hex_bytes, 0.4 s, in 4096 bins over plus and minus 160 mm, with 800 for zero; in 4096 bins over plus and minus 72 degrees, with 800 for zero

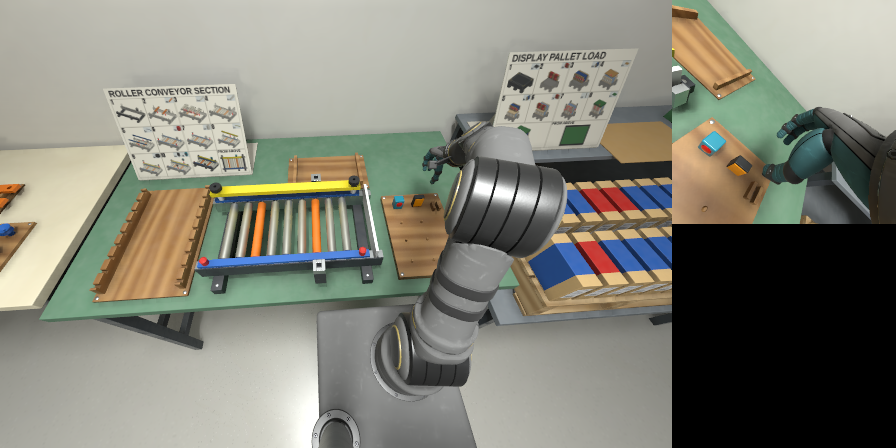R 273 501 521, 0 100 0, -6 0 100, 40, tips 12 13 104, 20 65 105, 5 65 105. Base. Camera 1466, 0 82 57, 100 0 0

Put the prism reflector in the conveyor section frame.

8117FA972800800800814800800800800800800800800800800800800
